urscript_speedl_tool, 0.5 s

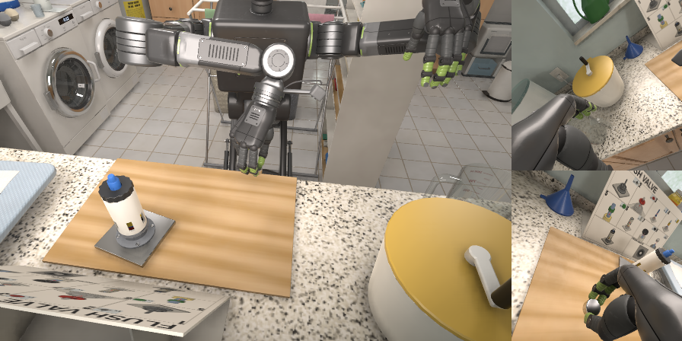R 8 452 499, 0 100 1, -53 1 -85, 19, tips 16 29 124, 23 64 126, 6 63 124, -10 43 56, -22 42 51. L 326 249 572, 0 100 0, 3 0 100, 96, tips 15 12 123, 21 -106 124, 4 -106 125, -13 -107 122, -28 -104 102. Camera 555, 1 68 73, 100 -1 0

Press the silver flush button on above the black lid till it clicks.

speedl(in_tool([-0.109, 0.174, -0.109, -0.01, 0.00, 0.00]), a=5) # right
rq_move(244) # right
set_thumb([0.000, 0.000, 0.000]) # right
set_index([0.000, 0.000, 0.000]) # right
set_middle([0.000, 0.000, 0.000]) # right
set_ring([0.000, 0.000, 0.000]) # right
set_little([0.000, 0.000, 0.000]) # right
speedl(in_tool([-0.001, 0.000, 0.000, 0.00, 0.00, 0.00]), a=5) # left
rq_move(0) # left
set_thumb([0.000, 0.000, 0.000]) # left
set_index([0.000, 0.000, 0.000]) # left
set_middle([0.000, 0.000, 0.000]) # left
set_ring([0.000, 0.000, 0.000]) # left
set_little([0.000, 0.000, 0.000]) # left
